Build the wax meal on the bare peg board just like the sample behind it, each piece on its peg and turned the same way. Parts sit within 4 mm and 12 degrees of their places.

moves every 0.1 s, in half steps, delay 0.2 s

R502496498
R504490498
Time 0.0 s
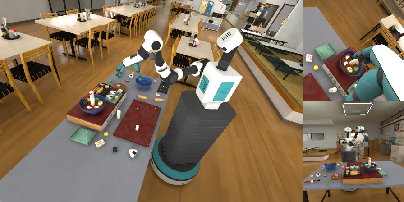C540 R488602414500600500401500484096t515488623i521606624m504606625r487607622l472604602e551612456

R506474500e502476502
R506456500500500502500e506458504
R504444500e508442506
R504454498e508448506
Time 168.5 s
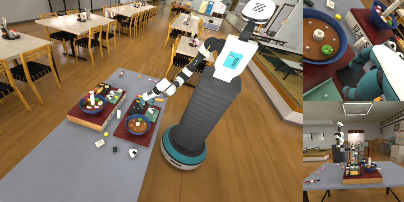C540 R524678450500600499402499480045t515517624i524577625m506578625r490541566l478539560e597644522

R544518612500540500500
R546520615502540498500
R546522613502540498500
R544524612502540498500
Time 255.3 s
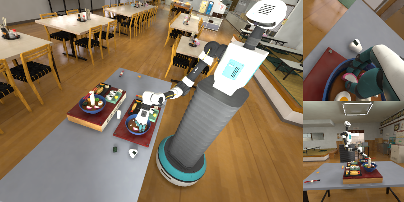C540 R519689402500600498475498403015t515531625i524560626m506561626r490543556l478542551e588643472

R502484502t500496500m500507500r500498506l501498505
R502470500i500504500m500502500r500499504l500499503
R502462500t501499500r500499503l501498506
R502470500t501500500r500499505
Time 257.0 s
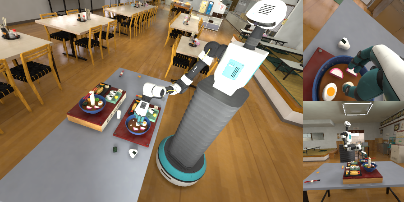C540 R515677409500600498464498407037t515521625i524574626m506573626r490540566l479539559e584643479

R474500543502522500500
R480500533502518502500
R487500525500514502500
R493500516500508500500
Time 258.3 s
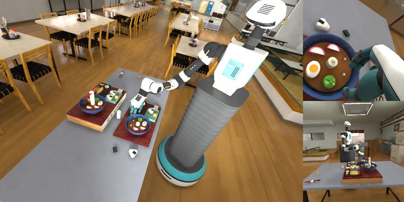C540 R505677426500600499441499419043t515518625i524576626m506575626r490540566l479539559e582641494

B489472440
B487469432
B485467426
B484465422
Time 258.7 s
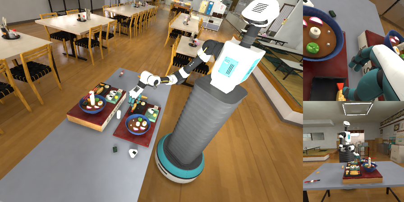C540 R499677453500600499431499427043t515518625i524576626m506575626r490540566l479539559e584641510

R506494496 B485465423
B486468428
B487471433
B489475444
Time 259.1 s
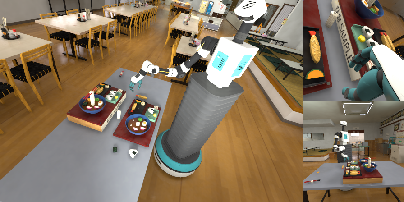C540 R498677506499600499416499446043t515518625i524576626m506575626r490540566l479539559e595641544

B492480456
B495486471
B498494486
hold
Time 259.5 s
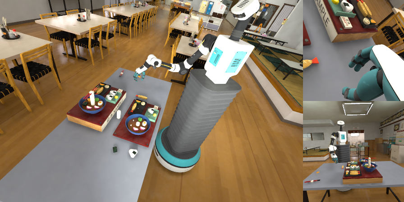C540 R503677536499600498409499458043t515518625i524576626m506575626r490540566l479539559e603641557

hold
hold
hold
hold
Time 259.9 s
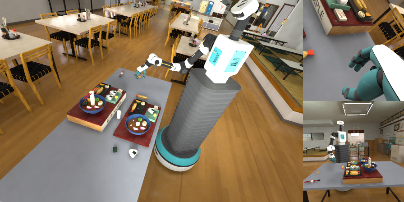C540 R504677540499600499408499461043t515518625i524576626m506575626r490540566l479539559e604641559

hold
hold
hold
R501500510500506500500
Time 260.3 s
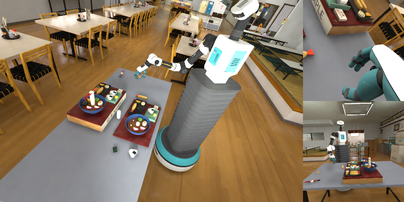C540 R504677541499600499408499461043t515518625i524576626m506575626r490540566l479539559e604641560

R501506526500512500500
R500512546500518500500
R499516560502526500500
R498522580502534500500
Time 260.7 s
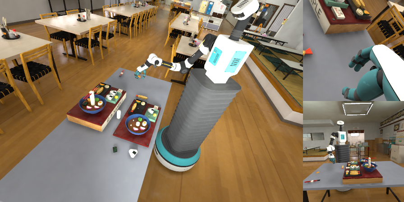C540 R504678543499600499407499464043t515518625i524576626m506575626r490540566l479539559e605641561

R497526592502540500500
R497528602500544500500
R497528602500544500500
R497530604502544500500
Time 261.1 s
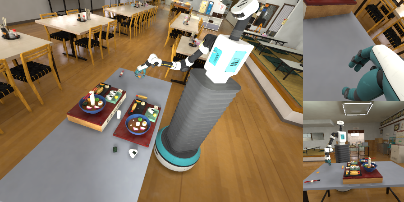C540 R503683561499600499401499489043t515518625i524576626m506575626r490540566l479539559e608638570

R495528600502544500500
R495526592502540500500
R496524584502536500500
R498520570502530500500
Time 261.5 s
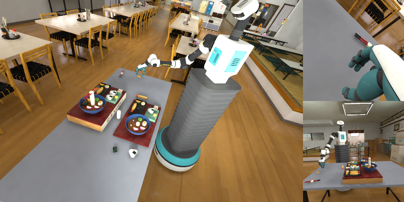C540 R502689579500600499401500516043t515518625i524576626m506575626r490540566l479539559e607636574

R499514556502526500500
R500508538502518500500
R501504524502512500500
R501500510
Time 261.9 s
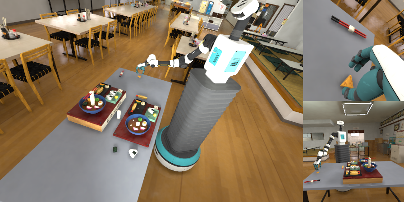C540 R502694595500600500407500537043t515518625i524576626m506575626r490540566l479539559e604634575

hold
hold
hold
R502506500
R502516500
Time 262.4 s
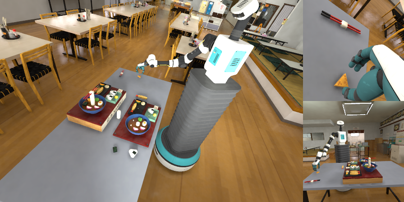C540 R502695598500600500409500542043t515518625i524576626m506575626r490540566l479539559e603633575

R502530500
R500536500
R500536502
R500532500
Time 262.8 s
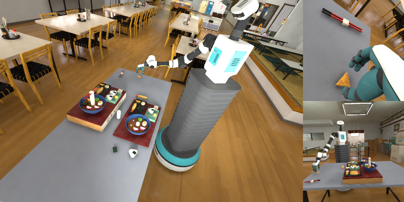C540 R502699599500600500409500542043t515518625i524576626m506575626r490540566l479539559e601634572

R502520498
R502510498
R502502498
hold
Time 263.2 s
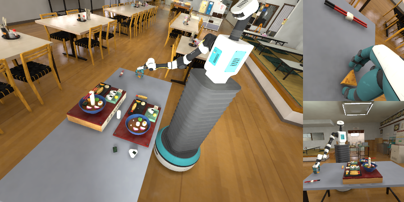C540 R502705599500600500409500542043t515518625i524576626m506575626r490540566l479539559e599635570

hold
R502498498498502500500t500506500i500493500m500494500
hold
R502498498500500500500t500506500
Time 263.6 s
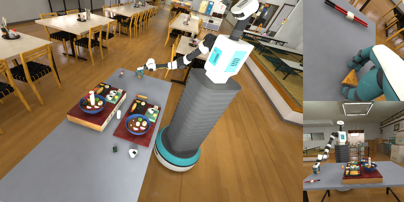C540 R501706599500600500409500542041t515519625i524575626m506574626r490540566l479539559e599635570

Rt500505500i500492500m500494500
Rt500505500i500493500m500494500
Rt500505500i500492500m500494500
Rt500500499i500492499m500499499
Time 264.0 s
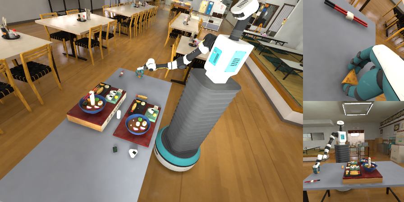C540 R501706599500600500409500542028t515525625i524568626m506568626r490540566l479539559e599635570

Ri500491499m500500499
Ri499491499
Rt500501500i499493499
Rt500501500i499492499
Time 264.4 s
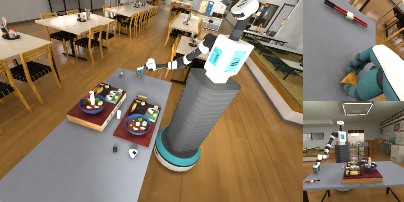C540 R501706599500600500409500542024t515524624i525559626m506566625r490540566l479539559e599635570

Ri499495499
Rt501509498i499495498m500497499r500500499l500500499
Rt502516497i498494497m500494498r500500497l501500497
R502492498t502520495i498492496m500492497
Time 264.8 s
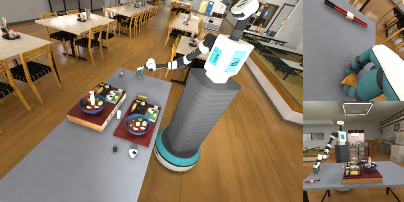C540 R501706599500600500409500542023t515523624i524556626m506566625r490540566l479539559e599635570

R502480496500498500500t502518496r500500497
R501466484500492500500t501514496i498491497r500500497l501500498
R502456464500484500500t501512497i498492498m500493498l501500498
R505454440500472500500r500500497l500500498
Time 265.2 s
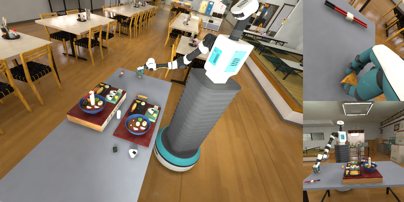C540 R502703598500600500408500540020t515526624i524556625m506565625r490540562l479539556e601635571

R504454418500462500500r500500497l500500498
R505460402500454500500t502514497i498492497l500500498
R506466394498450500500t503516496i498491496m499492497r500501497l500501498
R508472394498450500500t503518496m499491497l500501498
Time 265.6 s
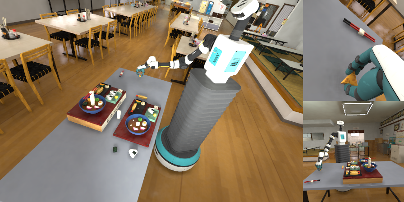C540 R502695583500600500402500518020t514525624i524556626m506565625r490540559l479539554e606636573

R506476394498450498500
R506478392500450498500r499501499l500501499
R504476392500448500500t502515496i497491497
R506480392498448500500
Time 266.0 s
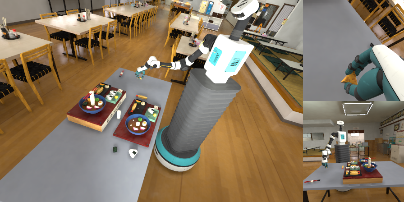C540 R503690562500600500401500483016t515528624i524555625m505564625r490541557l479540552e607639568

R506480392498448500500r500502499l500501499
R508482394498450500500
R505484396498452500500
R505486408500458500500t503512497i498491497m501493497
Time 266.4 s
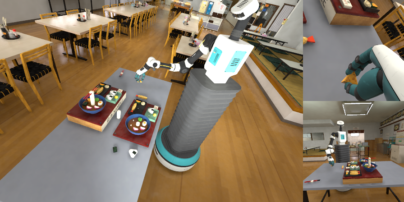C540 R504687543500600500412500453016t514528624i524555626m505564625r490542556l478542551e605641561

R504488420500462500500t503509498i498493498m501494498
R505490438500470500500i498493497
R504492456498478498500i498492497
R503494472500488498500
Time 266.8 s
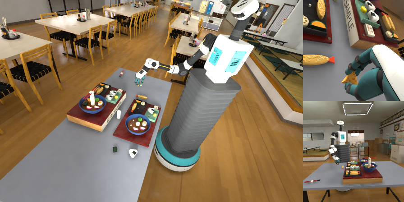C540 R505685526500600500429500430017t514528624i525556626m505564625r490543556l478542550e600642550

R503496486500494500500
hold
hold
hold
